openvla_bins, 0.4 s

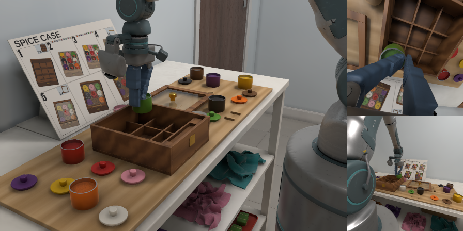R -102 -38 969, -4 94 35, -51 28 -81, 4. Base. Camera 1270, 0 -91 -41

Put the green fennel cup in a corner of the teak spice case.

128 133 130 128 128 128 0 128 128 128
